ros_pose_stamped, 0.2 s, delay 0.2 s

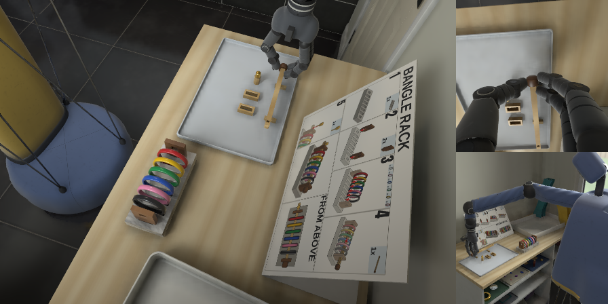R 848 191 56, 0 0 -100, 100 -7 0, 15, tips 0 -19 176, 15 19 178, -15 18 177. Base. Camera 900 -469 678, -13 48 -86, 93 36 6
pose: {position: {x: 0.8481, y: 0.1908, z: 0.0563}, orientation: {x: -0.732, y: -0.681, z: -0.001, w: 0.002}}
gripper: {position: 0.0148}
thumb: {thumb_x: 0.0000, thumb_y: -0.0192, thumb_z: 0.1758}
index: {index_x: 0.0152, index_y: 0.0186, index_z: 0.1778}
middle: {middle_x: -0.0152, middle_y: 0.0178, middle_z: 0.1773}
base: {forward: 0.0000, left: 0.0000, turn_left: 0.000}

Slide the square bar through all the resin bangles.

pose: {position: {x: 0.8471, y: 0.1898, z: 0.0614}, orientation: {x: -0.732, y: -0.681, z: 0.000, w: 0.002}}
gripper: {position: 0.0002}
thumb: {thumb_x: 0.0000, thumb_y: -0.0007, thumb_z: 0.1678}
index: {index_x: 0.0152, index_y: 0.0035, index_z: 0.1726}
middle: {middle_x: -0.0152, middle_y: 0.0047, middle_z: 0.1721}
